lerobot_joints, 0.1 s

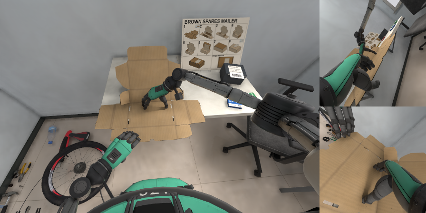R joints 62 29 -74 74 95 -57 -55, 501 -23 16, -4 3 -100, 5 100 3, 96, tips 15 -9 123, 21 104 125, 3 106 125, -12 107 122, -28 104 102. L joints -42 13 -6 129 74 -24 -91, 309 88 13, 57 -23 -79, -51 65 -56, 44, tips 15 -18 125, 21 -76 125, 4 -77 125, -12 -78 122, -27 -80 109. Torso joints 270. Base. Head -5 48. Camera 117 -7 535, 59 -6 -80, -9 -100 1
{"right_j1.pos": 62.1, "right_j2.pos": 28.7, "right_j3.pos": -73.6, "right_j4.pos": 74.4, "right_j5.pos": 95.0, "right_j6.pos": -57.3, "right_j7.pos": -55.0, "right_grip.pos": 100, "right_thumb_x.pos": 15.2, "right_thumb_y.pos": -9.4, "right_thumb_z.pos": 123.0, "right_index_x.pos": 20.8, "right_index_y.pos": 104.0, "right_index_z.pos": 124.8, "right_middle_x.pos": 3.3, "right_middle_y.pos": 106.5, "right_middle_z.pos": 125.3, "right_ring_x.pos": -12.5, "right_ring_y.pos": 106.7, "right_ring_z.pos": 121.6, "right_little_x.pos": -28.0, "right_little_y.pos": 104.4, "right_little_z.pos": 102.2, "left_j1.pos": -42.3, "left_j2.pos": 12.8, "left_j3.pos": -6.4, "left_j4.pos": 129.2, "left_j5.pos": 74.2, "left_j6.pos": -24.5, "left_j7.pos": -91.3, "left_grip.pos": 46, "left_thumb_x.pos": 14.9, "left_thumb_y.pos": -17.8, "left_thumb_z.pos": 124.6, "left_index_x.pos": 21.0, "left_index_y.pos": -76.4, "left_index_z.pos": 125.4, "left_middle_x.pos": 4.2, "left_middle_y.pos": -77.2, "left_middle_z.pos": 125.3, "left_ring_x.pos": -12.4, "left_ring_y.pos": -77.6, "left_ring_z.pos": 121.7, "left_little_x.pos": -27.4, "left_little_y.pos": -79.6, "left_little_z.pos": 109.5, "t1.pos": 269.8, "forward.pos": 0.0, "left.pos": 0.0, "turn_left.pos": 0.0, "pan.pos": -5.0, "tilt.pos": 47.9}

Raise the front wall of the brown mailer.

{"right_j1.pos": 62.1, "right_j2.pos": 28.1, "right_j3.pos": -74.3, "right_j4.pos": 73.4, "right_j5.pos": 94.5, "right_j6.pos": -57.7, "right_j7.pos": -54.7, "right_grip.pos": 100, "right_thumb_x.pos": 17.5, "right_thumb_y.pos": -8.6, "right_thumb_z.pos": 123.1, "right_index_x.pos": 20.9, "right_index_y.pos": 105.6, "right_index_z.pos": 124.2, "right_middle_x.pos": 4.0, "right_middle_y.pos": 103.8, "right_middle_z.pos": 126.7, "right_ring_x.pos": -12.6, "right_ring_y.pos": 106.7, "right_ring_z.pos": 121.6, "right_little_x.pos": -28.2, "right_little_y.pos": 104.3, "right_little_z.pos": 102.2, "left_j1.pos": -36.6, "left_j2.pos": 12.0, "left_j3.pos": -9.4, "left_j4.pos": 125.3, "left_j5.pos": 68.3, "left_j6.pos": -23.8, "left_j7.pos": -86.1, "left_grip.pos": 47, "left_thumb_x.pos": 14.9, "left_thumb_y.pos": -17.0, "left_thumb_z.pos": 124.6, "left_index_x.pos": 20.9, "left_index_y.pos": -76.8, "left_index_z.pos": 125.5, "left_middle_x.pos": 4.2, "left_middle_y.pos": -77.1, "left_middle_z.pos": 125.4, "left_ring_x.pos": -12.4, "left_ring_y.pos": -77.8, "left_ring_z.pos": 121.6, "left_little_x.pos": -27.5, "left_little_y.pos": -79.8, "left_little_z.pos": 109.6, "t1.pos": 269.7, "forward.pos": -0.1, "left.pos": -0.1, "turn_left.pos": 0.0, "pan.pos": -5.0, "tilt.pos": 47.9}
